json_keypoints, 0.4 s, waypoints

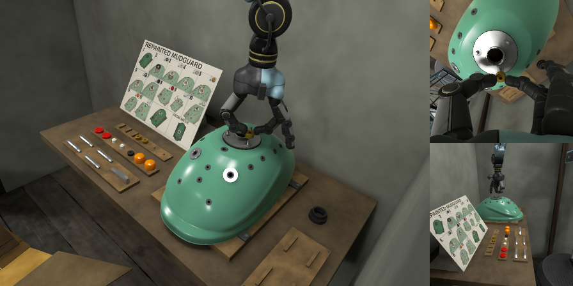R 690 -163 234, 0 0 -100, 64 -76 0, 14, tips 0 -21 158, 30 95 176, 0 16 160, -30 95 176. Base. Camera 148 -490 626, 64 52 -57, 66 -74 7
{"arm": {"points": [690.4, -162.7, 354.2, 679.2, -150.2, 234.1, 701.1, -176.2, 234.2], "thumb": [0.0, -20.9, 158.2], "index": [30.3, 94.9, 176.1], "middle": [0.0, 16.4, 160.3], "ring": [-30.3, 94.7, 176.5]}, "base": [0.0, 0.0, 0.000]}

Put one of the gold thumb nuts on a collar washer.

{"arm": {"points": [690.4, -162.7, 340.2, 683.7, -155.6, 220.1, 696.6, -170.9, 220.2], "thumb": [0.0, -15.0, 155.0], "index": [30.3, 95.7, 175.5], "middle": [0.0, 7.4, 156.1], "ring": [-30.3, 94.3, 176.6]}, "base": [-0.3, 0.0, 0.000]}
